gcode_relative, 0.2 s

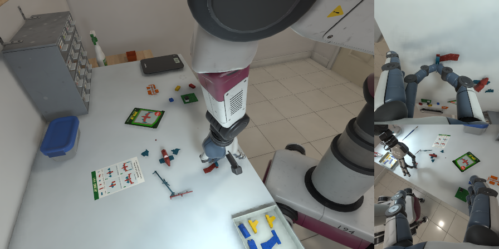R 559 -59 986, 6 75 -66, 97 -19 -12, 126, tips 0 -75 145, 23 74 147, 0 74 147, -23 74 147. L 426 239 780, 16 -23 -96, 67 74 -7, 0, tips 0 8 144, 23 -84 143, 0 -5 146, -23 -78 145. Camera 290 632 1309, 37 -63 -68, -88 -48 -4

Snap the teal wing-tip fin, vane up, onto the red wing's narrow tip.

T2 G91 G1 X-1.1 Y0.1 Z-2.0 A-0.5 B0.1 C0.0 S0.0
